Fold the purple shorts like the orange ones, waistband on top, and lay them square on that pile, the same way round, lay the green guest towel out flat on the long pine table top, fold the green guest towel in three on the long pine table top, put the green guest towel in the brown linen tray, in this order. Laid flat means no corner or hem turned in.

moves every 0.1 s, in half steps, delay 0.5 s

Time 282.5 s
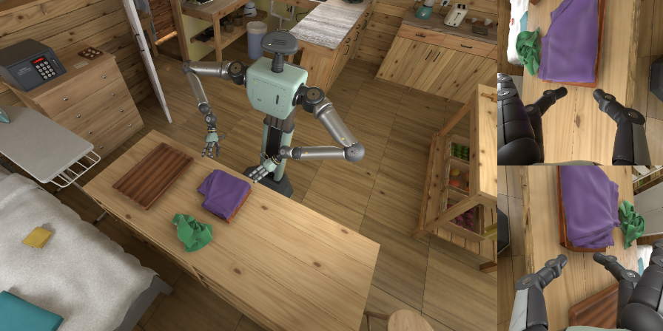C553 R450794490510572431459440431040t500471645i523602629m500528647r477603629e410706598 L521794448435572476541560569040t500530645i523399631m500472646r477398629e635716433

R472482504506500499500 L520484487504498495500
R485490502
hold
hold
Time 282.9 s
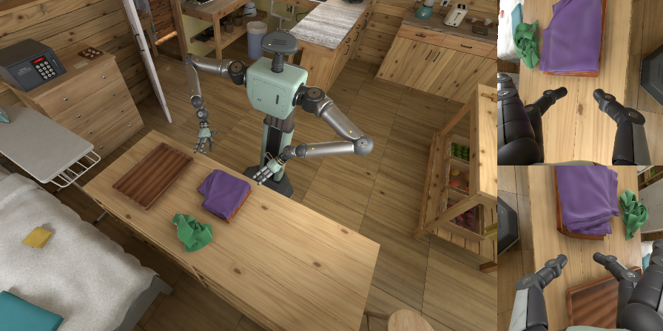C553 R439787493512577437457447427040t500471645i523602629m500528647r477603629e413700605 L527787442438576481544553573040t500530645i523399631m500472646r477398629e641706435

L503498501
hold
R500498500t500498500m500502500 L502498499500502500500
R496494493500496504500t500497500 L504492491496506497500
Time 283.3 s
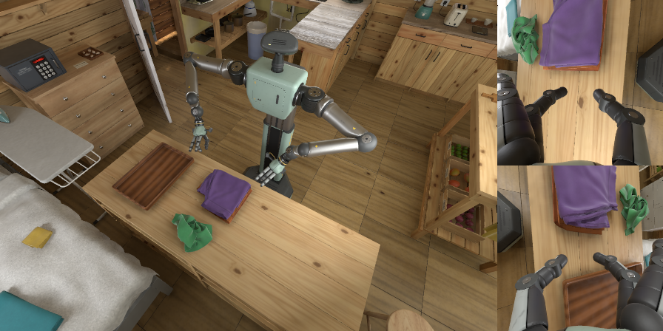C553 R434784494513579440456450425040t500471645i523602629m500528647r477603629e413698607 L530785440441578482544550574040t500530645i523399631m500472646r477398629e645702437

R492488482500492509500 L508486482493512495500
R485482469503486514500 L513478470489518492500
R482476460503482519500m500501500 L518472463486524492500
R482476455504480520500 L521468459483526491500
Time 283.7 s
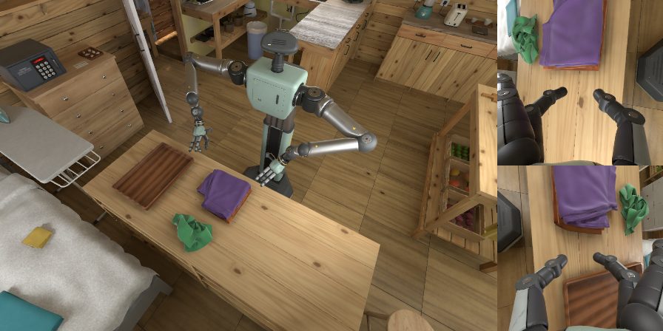C553 R434784494513579440456450425040t500470645i523602629m500528647r477603629e413698606 L531784440441578482544550574040t500530645i523399631m500472646r477398629e645702437

R482476455504478520500 L519468460483526489500
R481476453504480520500e479498438 L515468462483526489500
R480478456504480520500 L515468464484526488500
R480480456504480520500 L516468466484526488500
